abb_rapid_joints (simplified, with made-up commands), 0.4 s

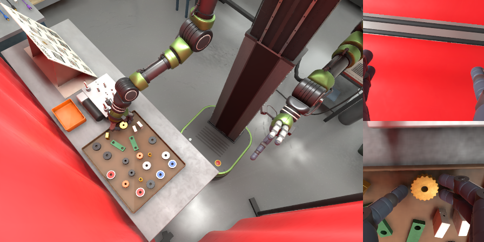R joints 12 5 72 12 -39 162, 532 -307 872, -2 0 -100, -100 1 2, 41, tips 0 -30 145, 12 28 146, -12 28 146. L joints -6 -55 140 -10 -31 12, 360 215 1215, 100 0 7, 7 0 -100, 126, tips 0 75 145, 12 -74 147, -12 -74 147. Torso joints 841. Base. Camera 723 144 1857, -36 -24 -90, -67 74 7
T_ROB_R: MoveAbsJ [12.4,4.8,71.8,11.5,-38.7,161.5], v10, fine, tool0;
T_ROB_R: g_MoveTo 40.8;
T_ROB_R: Set_thumb [0.0,-29.6,145.3];
T_ROB_R: Set_index [11.5,28.3,146.5];
T_ROB_R: Set_middle [-11.5,28.3,146.5];
T_ROB_L: MoveAbsJ [-6.3,-55.2,140.2,-9.9,-31.4,12.3], v10, fine, tool0;
T_ROB_L: g_MoveTo 126.1;
T_ROB_L: Set_thumb [0.0,75.2,145.4];
T_ROB_L: Set_index [11.5,-74.0,146.6];
T_ROB_L: Set_middle [-11.5,-74.0,146.6];
Set_torso [840.5];
Set_base [0.0,0.0,0.0];

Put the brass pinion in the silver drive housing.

T_ROB_R: MoveAbsJ [12.4,5.2,70.6,11.8,-37.8,161.2], v20, fine, tool0;
T_ROB_R: g_MoveTo 42.0;
T_ROB_R: Set_thumb [0.0,-29.9,145.0];
T_ROB_R: Set_index [11.5,28.6,146.5];
T_ROB_R: Set_middle [-11.5,28.6,146.5];
T_ROB_L: MoveAbsJ [-6.4,-55.1,140.2,-10.0,-31.5,12.5], v10, fine, tool0;
T_ROB_L: Set_index [11.5,-74.1,146.5];
T_ROB_L: Set_middle [-11.5,-74.1,146.5];
Set_base [0.0,-0.1,0.0];
